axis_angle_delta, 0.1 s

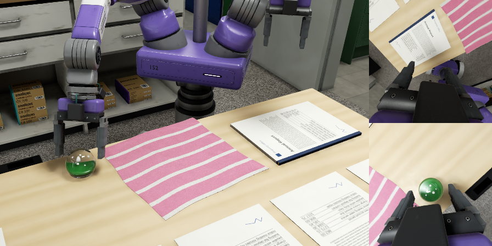R 708 -105 54, 40 7 -91, 18 -98 0, 88. L 363 310 251, 4 2 -100, 8 -100 -1, 79. Camera 1381 320 602, -83 -22 -52, -27 96 2

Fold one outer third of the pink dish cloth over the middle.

right position: -2.3 0.5 4.0; rotation: -0.26 0.36 0.90 2.2; gripper: 7.9
left position: 3.5 -0.6 -1.9; rotation: 0.20 -0.41 0.89 6.7; gripper: 7.0
